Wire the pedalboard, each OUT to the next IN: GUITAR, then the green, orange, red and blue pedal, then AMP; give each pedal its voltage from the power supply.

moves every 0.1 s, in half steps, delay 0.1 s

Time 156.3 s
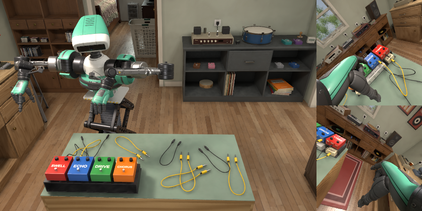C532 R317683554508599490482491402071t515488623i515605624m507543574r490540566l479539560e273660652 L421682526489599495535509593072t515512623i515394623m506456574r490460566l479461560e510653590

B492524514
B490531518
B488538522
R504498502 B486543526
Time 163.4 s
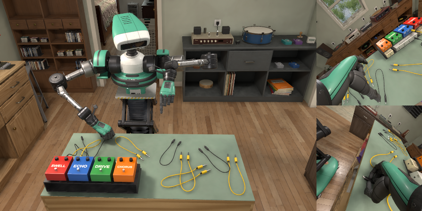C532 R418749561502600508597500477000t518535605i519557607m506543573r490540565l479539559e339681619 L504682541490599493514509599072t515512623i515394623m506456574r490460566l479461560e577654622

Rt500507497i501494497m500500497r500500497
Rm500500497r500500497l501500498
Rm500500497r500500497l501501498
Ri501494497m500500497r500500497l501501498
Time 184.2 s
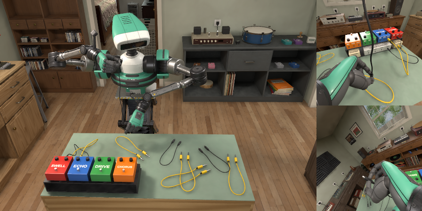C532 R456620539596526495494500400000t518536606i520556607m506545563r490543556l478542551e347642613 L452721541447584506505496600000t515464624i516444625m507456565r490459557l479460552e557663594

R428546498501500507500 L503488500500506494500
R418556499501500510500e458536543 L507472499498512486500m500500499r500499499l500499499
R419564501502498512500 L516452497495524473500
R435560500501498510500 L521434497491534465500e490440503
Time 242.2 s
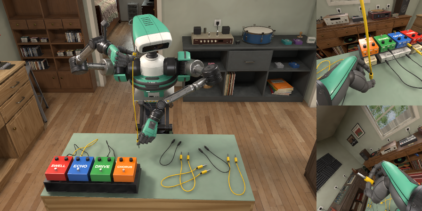C532 R476603517597525495495500400003t518533607i519556608m507545563r490543556l478542551e385643595 L471719517447585507505495600011t515471624i515434625m506457574r490460567l478461559e572653572

Lt499497500i500504500
Lt500497500i501504500
Lt500497500i501504500
Lt500497500i500504500
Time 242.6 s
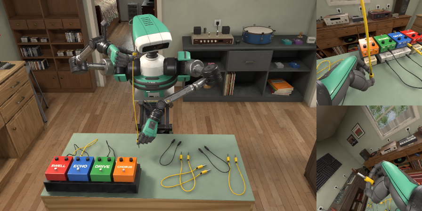C532 R476603517597525495495500400003t518533607i519556608m507545563r490543556l478542551e385643595 L471719517447585507505495600004t515467624i516439625m506457574r490460566l478461559e572653572

Lt500499500
Lt500496499i500505499m500500499
Lt501491497i502509497m500500497r500500497l501500498
Lt501486495i502513495
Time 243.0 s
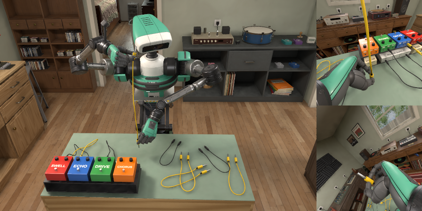C532 R476603517597525495495500400003t518533607i519556608m507545563r490543556l478542551e385643595 L471719517447585507505495600002t515466624i516441626m506457574r490460566l478461559e572653572

Lm500500497r500500497l501499497
Lt501486496i502513495m500500497r500500497
Lm500500497l501500498
Lm500500497r500500497l500500498
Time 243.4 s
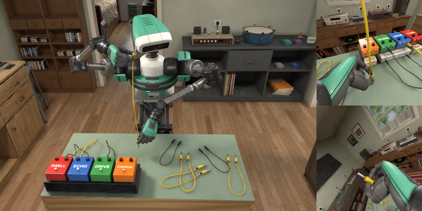C532 R476603517597525495495500400003t518533607i519556608m507545563r490543556l478542551e385643595 L471719517447585507505495600001t515465624i516442625m506456570r490460562l479460556e572653572

hold
Lm500500497r500499497l500500498
R497504503
R488518508500500503500 L499498498m500500497r500499498l500499498
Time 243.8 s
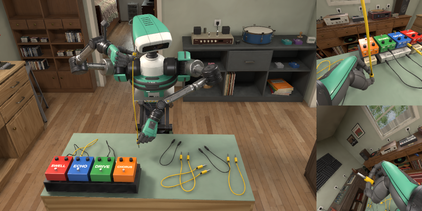C532 R476603517597525495495500400003t518533607i519556608m507545563r490543556l478542551e384643595 L471719517447585507505495600001t515465624i516442625m506456566r490459558l479460553e572653572

R475538511501500504500 L500496500
R460560518501500507500 L503490500499504496500m500499497r500499498
R453576522501500510500e453534543 L510480502498510488500
R451588526499500511500 L520462504496522477500r500499499l500499499
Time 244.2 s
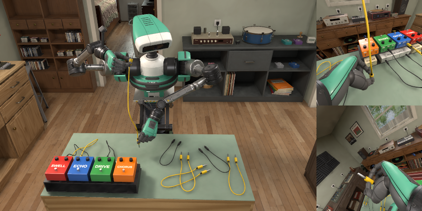C532 R468615521595530495494500400003t518533607i519556608m507545563r490543556l478542551e377649601 L472718517451587508508495600002t515465624i516442625m506455563r490458556l478459552e571650573

R457590526501500510500 L529444507494532465500
R472580519502498509500 L533432508490538461500
R485560510502498509500 L535426510489542459500
R494548502501498507500 L539426509485542458500e501456520
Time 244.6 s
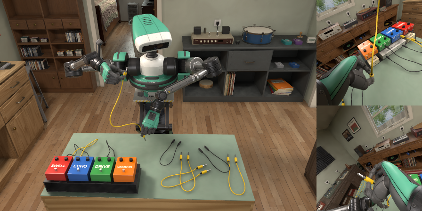C532 R461632525593536495495500400003t518533607i519556608m507545563r490543556l478542551e370656609 L479705519478597511532496595002t515465624i516442625m506455563r490458556l478458551e572641576

R498542501500500506500 L542426512481542459500e507458523
R497538503500500506500 L540426513478542461500e511462525
R497536505501500504500 L539428512475542464500e515468527
R497536505501500504500 L540428513473542465500e520470530
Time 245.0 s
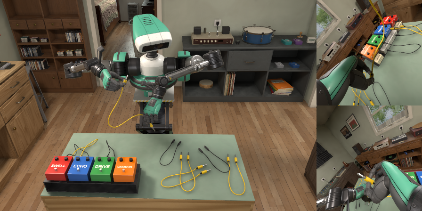C532 R461640525592539495495500400003t518533607i519556608m507545563r490543556l478542551e368658611 L488691520505600500556497583002t515465624i516442625m506455563r490458556l478458551e574634580

R495540504501500504500 L543430516472542466500
R497538503501500504500 L544430515467542470500
R497538503501500504500 L547434515467540473500
R498536501 L545432516464540476500
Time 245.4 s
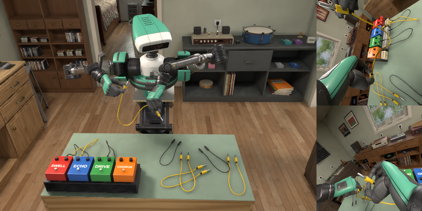C532 R460649526591542495495500400003t518533607i519556608m507545563r490543556l478542551e367661614 L499674522525592469580499560002t515465624i516442625m506455563r490458556l478458551e583629590

R497538500500500503500 L544430515462542477500e553502547
R498538501500500506500 L544432515460542481500e558512550
R498538501 L546436514461540486500e561524550
R498534501500500503500 L546440514464536489500
